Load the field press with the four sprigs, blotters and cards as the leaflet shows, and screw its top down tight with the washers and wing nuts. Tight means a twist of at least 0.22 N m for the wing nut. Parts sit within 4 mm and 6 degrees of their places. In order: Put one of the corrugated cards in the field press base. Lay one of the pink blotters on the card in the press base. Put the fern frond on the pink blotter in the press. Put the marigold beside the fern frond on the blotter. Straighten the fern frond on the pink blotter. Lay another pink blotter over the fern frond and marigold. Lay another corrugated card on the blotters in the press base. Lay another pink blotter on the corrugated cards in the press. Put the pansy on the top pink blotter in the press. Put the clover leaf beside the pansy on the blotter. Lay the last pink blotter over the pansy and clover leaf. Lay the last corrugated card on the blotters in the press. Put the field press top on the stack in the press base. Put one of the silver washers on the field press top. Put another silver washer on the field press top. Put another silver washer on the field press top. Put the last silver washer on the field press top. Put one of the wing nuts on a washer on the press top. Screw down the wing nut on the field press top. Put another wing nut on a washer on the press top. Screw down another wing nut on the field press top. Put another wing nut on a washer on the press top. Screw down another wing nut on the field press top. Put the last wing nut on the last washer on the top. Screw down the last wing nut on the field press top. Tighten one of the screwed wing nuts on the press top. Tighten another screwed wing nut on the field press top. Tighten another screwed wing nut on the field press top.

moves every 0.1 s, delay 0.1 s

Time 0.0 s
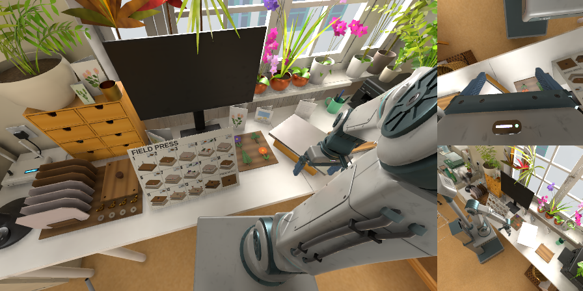C552 R581632322501600498400501499110e543519267 E499552

hold
E508501
E529504
E559509
E593514
E622518
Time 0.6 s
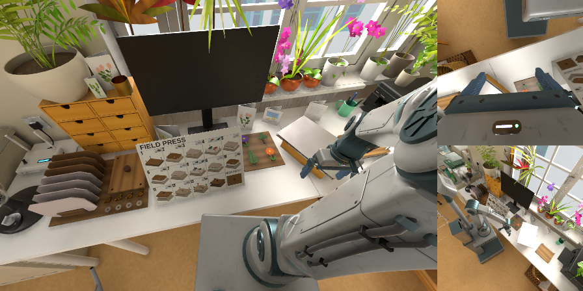C553 R589632314500600498400501508110e546518263 E504553

E644521
E655522
E656523
E646521
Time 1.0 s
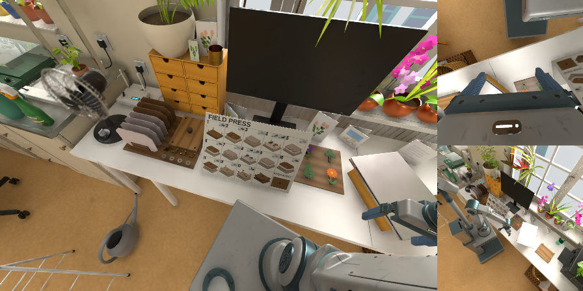C557 R619630257499600498419500559110e555517236 E536557

E626518
E597514
E561509
hold
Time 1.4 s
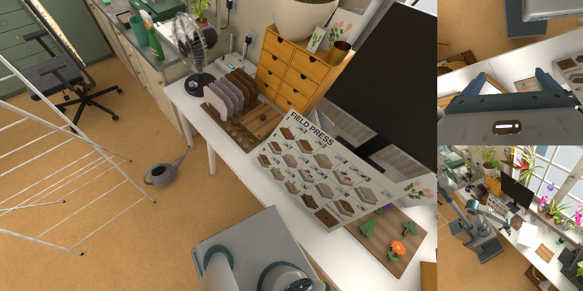C562 R613629191498600499463500593110e548516207 E568562

hold
hold
hold
hold
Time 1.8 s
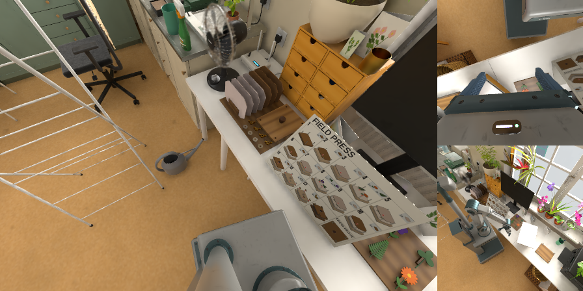C563 R608629179498600499473501596110e545515202 E574563

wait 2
E493500
E478499
E455497
E430495
E405493
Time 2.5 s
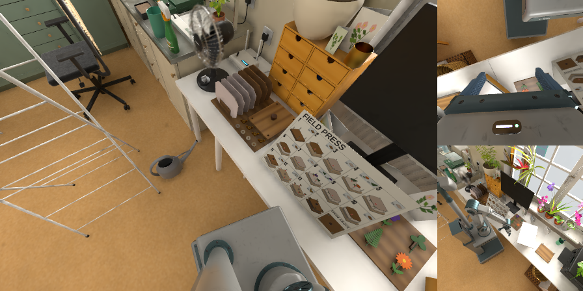C563 R613629191498600499463501593110e548516207 E568563

E382492
E362491
E345490
E331489
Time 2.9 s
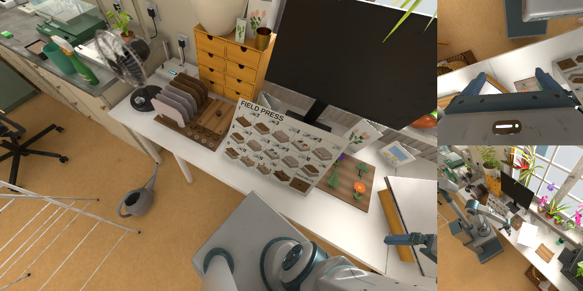C560 R619629259499600498419501558110e555516237 E535560

E320488
E314487
E312487
E314488
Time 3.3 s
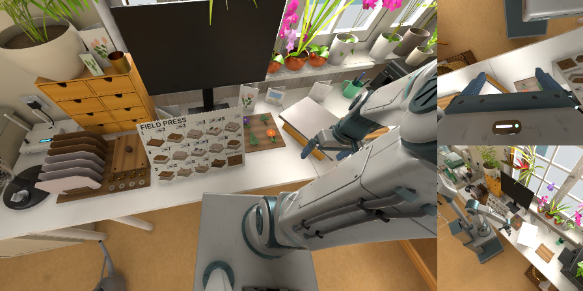C558 R578630326501600498400501495110e542517270 E497558

E320488
E330489
E344490
E362491
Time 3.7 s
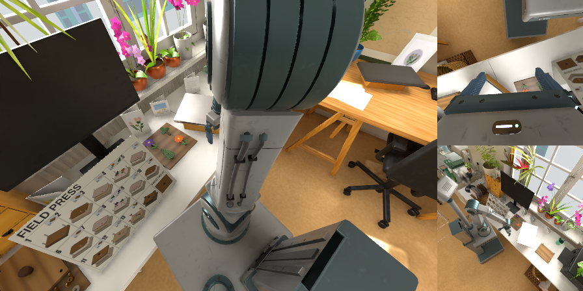C555 R494631354502600499430501428110e506518288 E454555

E383492
E406494
E432495
E458497
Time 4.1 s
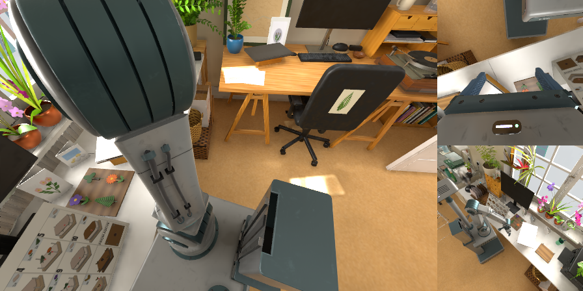C553 R437631336502600500473500404110e479518283 E426553

hold
hold
hold
hold
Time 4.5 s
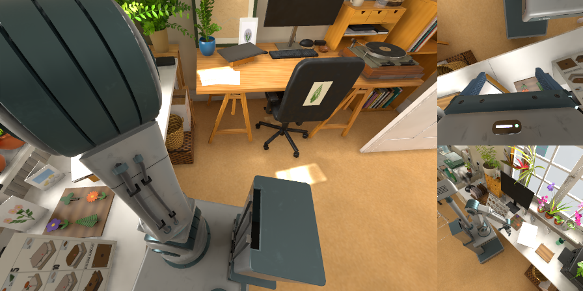C553 R427632329502600500483501401110e474518281 E420553

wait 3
B500500503
B500500508
B500500516
B500500524
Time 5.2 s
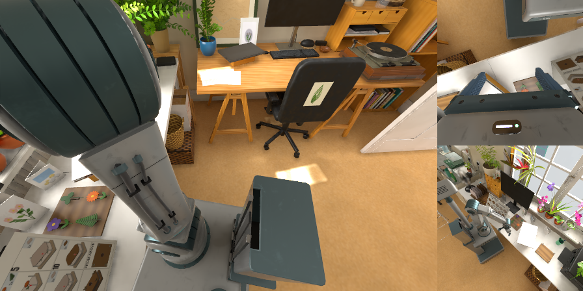C553 R427632329502600500483500401110e474518281 E420553

B500500532
B500500538
B500500544
B500500550
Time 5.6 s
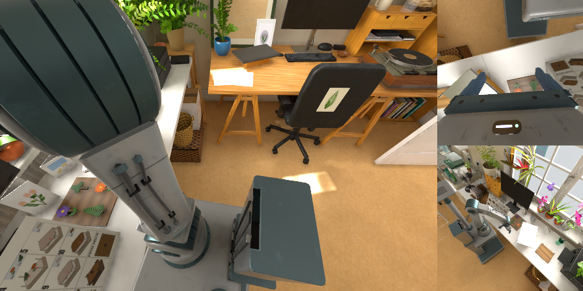C553 R427632329502600500483500401110e474518281 E420553

R499500499 B500500556
B500500562
B500500567
B500500572
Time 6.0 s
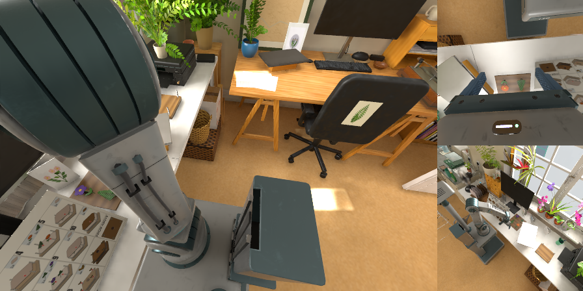C553 R426632328502600500483500401110e474518281 E420553

B500500576
B500500580
B500500583
B500500586
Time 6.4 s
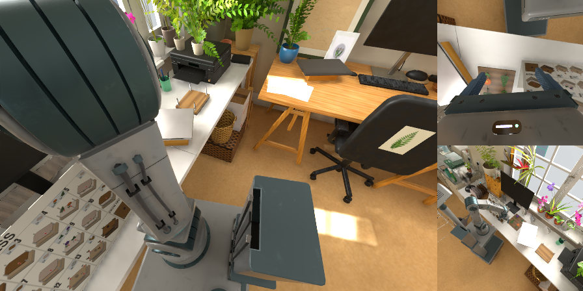C553 R426632328502600500483500401110e474518281 E420553

B500500588
B500500589
B500500590
B500500590
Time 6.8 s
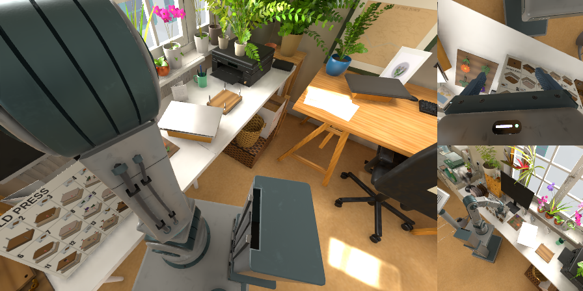C553 R426632328502600500483501401110e474518281 E420553

B500500590
B500500589
B500500587
B500500584
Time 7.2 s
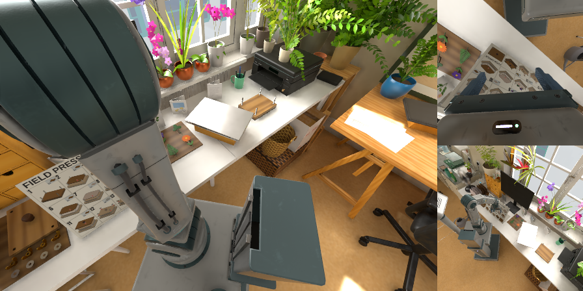C553 R426632328502600500483501401110e474518281 E420553

B500500581
B500500578
B500500574
B500500570
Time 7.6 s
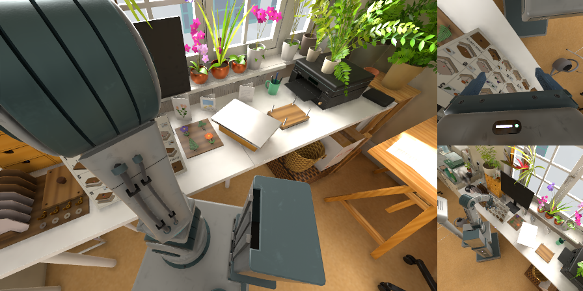C553 R426632328502600500483501401110e474518281 E420553

B500500564
B500500559
B500500552
B500500546
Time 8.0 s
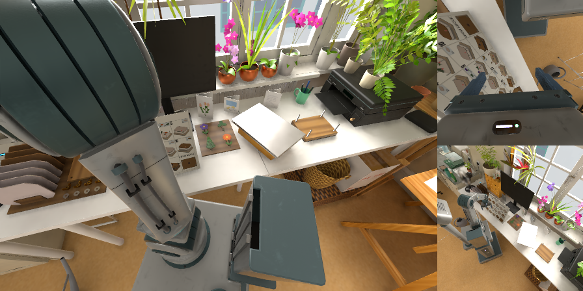C553 R426632328502600500483501401110e474518281 E420553

B500500539
B500500533
R501500501 B500500526
B500500519
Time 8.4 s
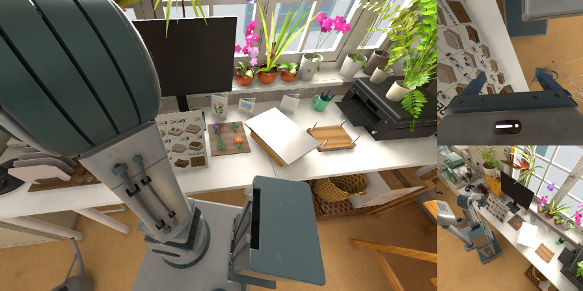C553 R426632328502600500483501401110e474518281 E420553

B500500511
B501500505
B508500505
B521500511
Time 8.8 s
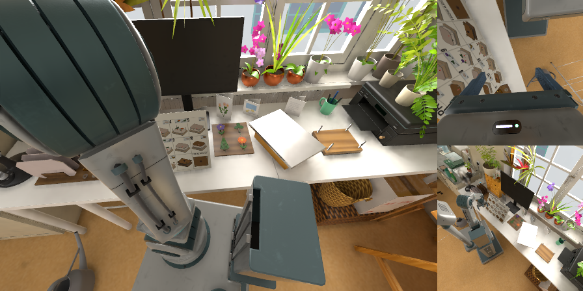C553 R427632329502600500483501401110e474518281 E420553

B536501520
B549501527
B557502532
B562502533
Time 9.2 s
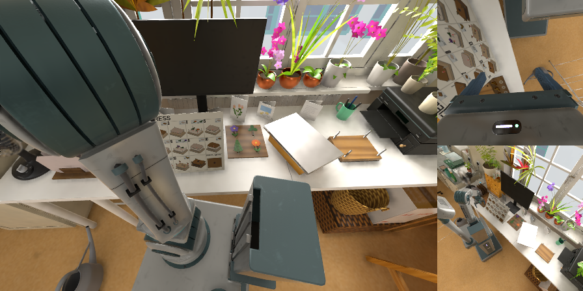C553 R426632329502600500483500401110e476518280 E420553

B564502535
B562502533
B556502531
B546501525
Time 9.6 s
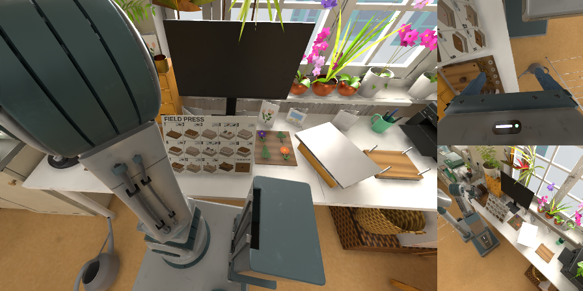C553 R427632329502600500483500401110e477518280 E420553

B534501517
B519500510
hold
hold
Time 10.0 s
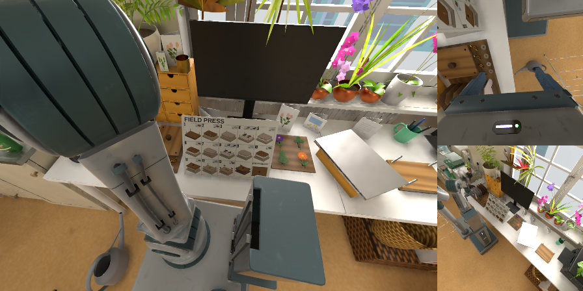C553 R427632329502600500483501401110e474518281 E420553

hold
hold
hold
hold
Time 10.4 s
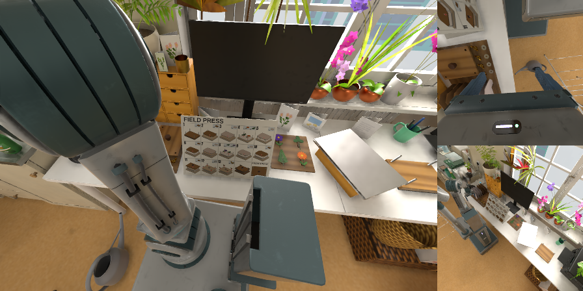C553 R427632329502600500483501401110e474518281 E420553

R494502510500500500460
R486504523500499500460
R476506538500499500460
R470507548500499500460
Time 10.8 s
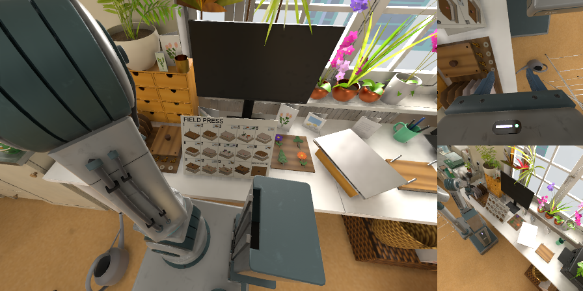C553 R423633335502600500484500401056e467519282 E420553

R467509554500499500471
R465510556
R466510556501499500500
R466509556501498501500
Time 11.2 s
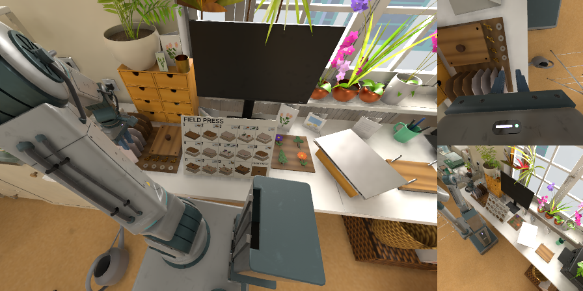C553 R409636357502600500485500401024e441525291 E420553

R466508555
R466509554500499501500
R465510554501499500500
R465510555501498500500
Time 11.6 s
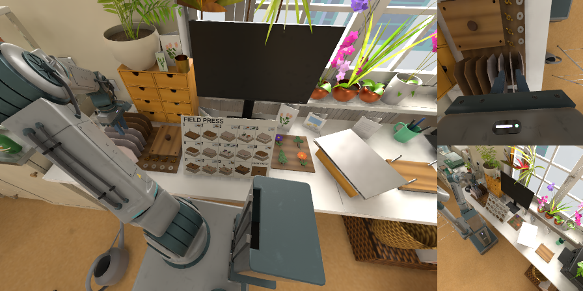C553 R393641382502600500487500401024e421542311 E420553

R466510554
R469510551500499501500
R475508540
R483505527
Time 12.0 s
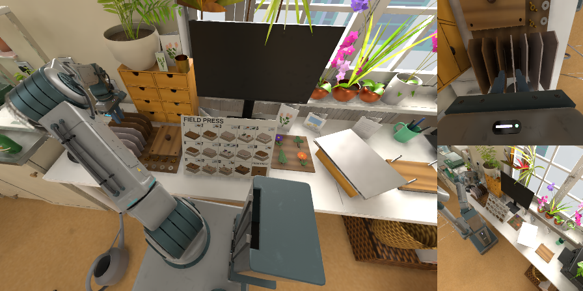C553 R382645401503600499489500401024e415556324 E420553

R491501513
hold
hold
hold
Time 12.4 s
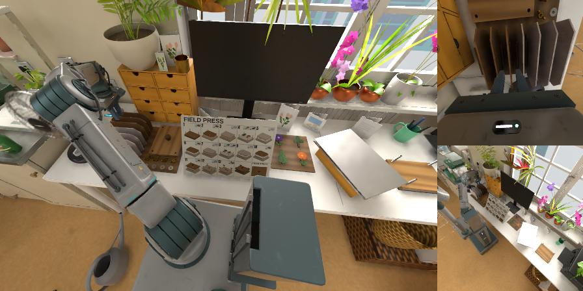C553 R378645406502600500489500401024e413564330 E420553

hold
R501508500
R502517501
R502524501
R501524501
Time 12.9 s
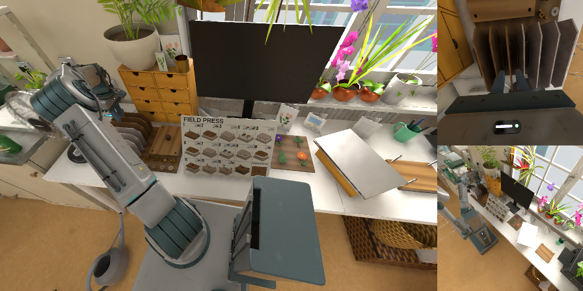C553 R379649406502600500489500401024e413564330 E420553

R500521500501499500500
R499517500
R499509500500500500500e495506499
R500503500
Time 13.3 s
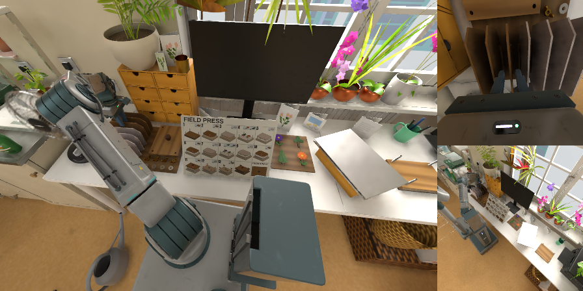C553 R379658406502600501490501401024e412568332 E420553

hold
hold
R501500500500500500476
hold
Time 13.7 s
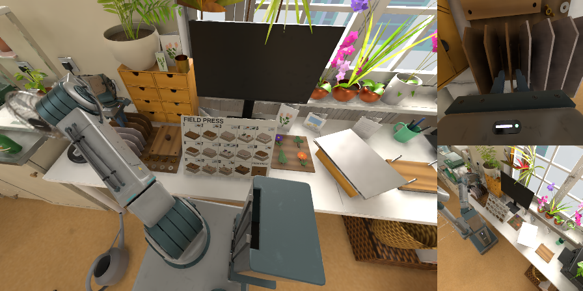C553 R379658406502600500489500401024e410569331 E420553

hold
hold
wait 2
R500487499
R502472499
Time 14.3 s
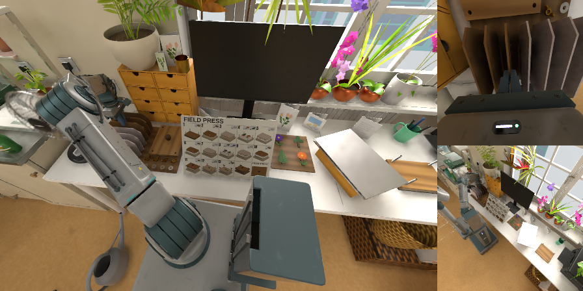C553 R379658406502600500489500401003e411569331 E420553

R508454498
R517445497
R528441494
R537444490
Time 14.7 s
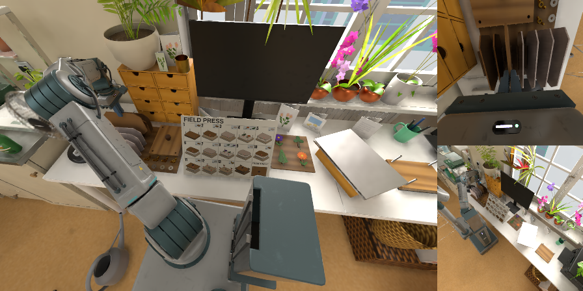C553 R384639405502600501489501401003e415560328 E420553

R543452481
R544464470
R539483457
R534500448e524465457
